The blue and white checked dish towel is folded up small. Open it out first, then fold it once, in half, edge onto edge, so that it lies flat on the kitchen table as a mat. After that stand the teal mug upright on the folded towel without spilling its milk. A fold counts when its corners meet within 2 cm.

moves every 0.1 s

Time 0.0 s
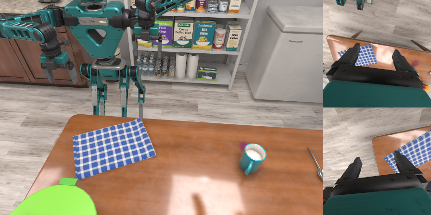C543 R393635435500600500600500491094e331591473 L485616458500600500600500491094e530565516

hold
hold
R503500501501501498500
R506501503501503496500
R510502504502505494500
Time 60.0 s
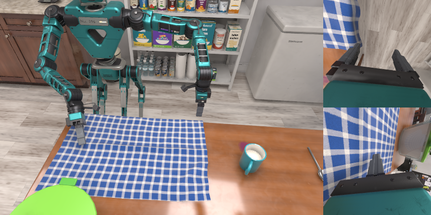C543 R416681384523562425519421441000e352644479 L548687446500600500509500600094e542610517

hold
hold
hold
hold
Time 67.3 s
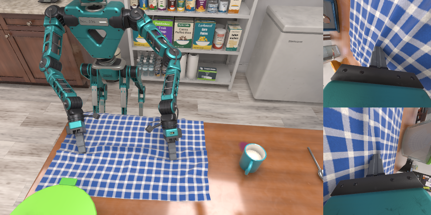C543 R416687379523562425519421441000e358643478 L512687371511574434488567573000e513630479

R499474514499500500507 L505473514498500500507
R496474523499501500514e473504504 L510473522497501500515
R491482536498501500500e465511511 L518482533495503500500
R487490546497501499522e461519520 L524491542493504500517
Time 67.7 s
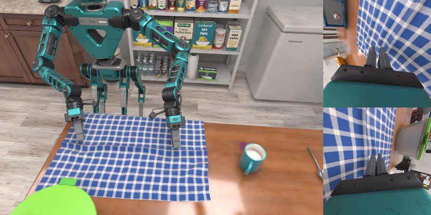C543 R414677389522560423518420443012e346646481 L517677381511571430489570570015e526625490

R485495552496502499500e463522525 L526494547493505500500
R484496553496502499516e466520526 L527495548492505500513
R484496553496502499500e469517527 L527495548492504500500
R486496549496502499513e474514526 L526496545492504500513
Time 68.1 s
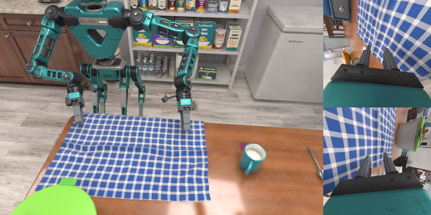C543 R406674412521555419515416447037e331655492 L528674402506562422494578562037e540616513

R491498533 L517497530495503500500
R496500514 L507500514498502500500
R498501506499500500500 L503501505
R498500506 L503501505
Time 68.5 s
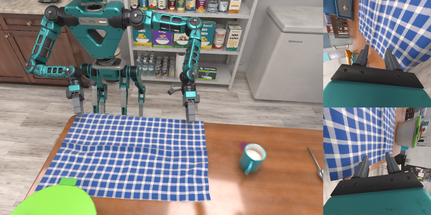C543 R404673422521552417514415450048e326657497 L533673410504558418496582558047e542610521

R498500507 L503499506499500500500
R498500506 L503499506499501500500
R499499506 L503500505499501500500
R499499506499501500500 L504500505
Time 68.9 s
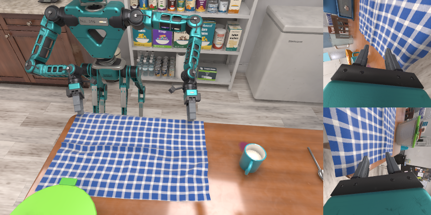C543 R403673425521552417514415450048e325658499 L535673413503557418497582557047e543608523

R498500506 L504500506499500500500
R498500506 L503499506
R498499506 L503499505499501500500
R498500506 L503499505
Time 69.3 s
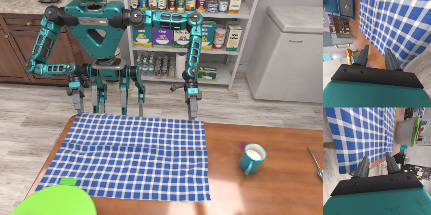C543 R402673428520551417514414450048e324659501 L536672415503555417497583555047e543606525

R498500506499500499500 L503500506499500500500
R498500506 L503499506499500499500
R499499506e496499501 L504498505499501499500e501500507
R499499506e498498500 L505499506499501500500e501503509
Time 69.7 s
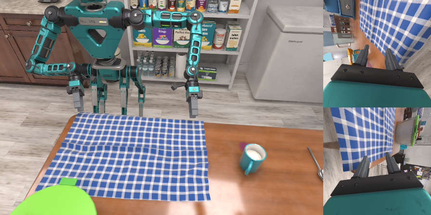C543 R401673430521550416513414451048e322659502 L538672418503555416498584555047e543604527

R498500507499500500510e499499502 L504499506498501500510e501505511
R496500510e496502507 L505500510498501500500e501506514
R496500513499501500500e495503509 L506501513498501500500e501508517
R496499514498501500500e495503509 L506501513497501500500
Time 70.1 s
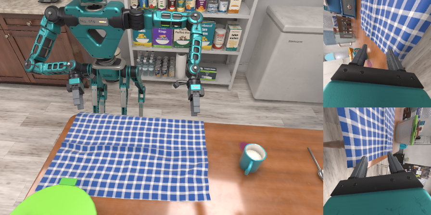C543 R400672435520549415512413452058e320660505 L540672422502552415499585552057e544607533

R496500514498500499500e495505511 L506500513497501500500
R496500514e496507514 L507500513498501500500
R496500514498501500500e499508516 L507500513498501500500
R496500512498501500500e499508515 L506500511497500500500
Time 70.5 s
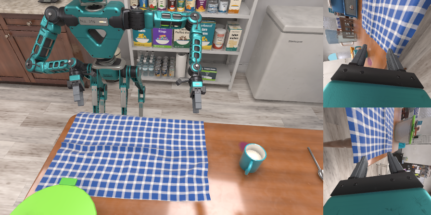C543 R398672441520547414511412455058e319663511 L543672428500549413500587549057e543610540

R498500507e499505509 L503500507498500500500
Le499504505
hold
Le499505503
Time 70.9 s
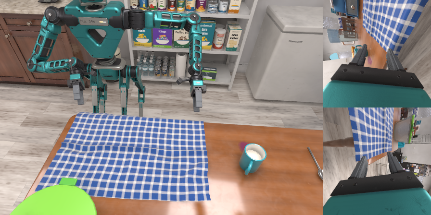C543 R398672443520546414511411455058e318664513 L544672429500547412500588547057e543612543

hold
Le499505503
hold
Le499506502
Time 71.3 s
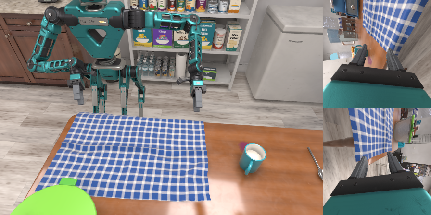C543 R398672443520546414511411455058e319664513 L544672429500547412500588547057e542614544

Le498509504
Le498509504
Le498509503
Le497513504
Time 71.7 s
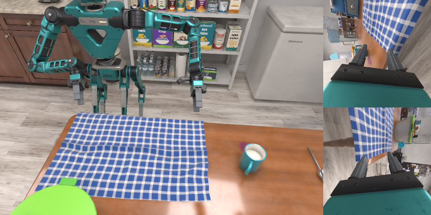C543 R398672443520546414511411455058e319664513 L544672429500547412500588547057e542618546

R499501502499500500503 L501501501499500500503e495517507
R496507512495500499500 L505507512494501500500
R494514524490500497500e492513543 L509513524489501500500
R495519523490500497500e497516550 L508518523489501500500e502486503
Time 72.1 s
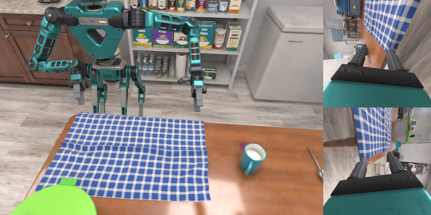C543 R396676448521539410509408462061e316666522 L546675435500539408500592539060e541619550

R496520513492500498500e502512542 L503520513492501500500e506482483
R498522505495500499500e506509533 L502522506495500499500e509474462
R499522501498500500500e509508524 L502522501e506478454
R499518498e508506516 L501518498e502489462
